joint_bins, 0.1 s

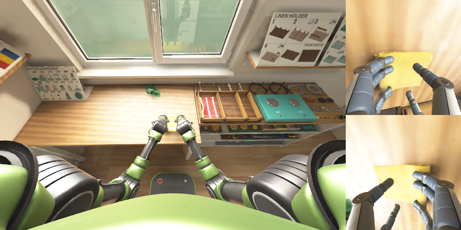R joints -25 -4 99 -24 -45 -141, 525 -45 817, 24 12 -96, -97 3 -24, 40, tips 0 -29 145, 12 28 146, -12 28 146. L joints -24 -4 99 -21 -44 -145, 527 54 815, 24 -12 -96, 97 2 23, 40, tips 0 29 145, 12 -28 147, -12 -28 147. Torso joints 660. Base. Head 0 58. Camera 102 0 1651, 53 0 -85, 0 -100 0

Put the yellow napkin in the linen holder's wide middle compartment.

128 128 128 128 128 128 82 128 128 128 128 128 128 128 128 128 127 127 129 127 128 129 81 128 128 128 128 128 128 128 128 128 128 128 128 128 128 128
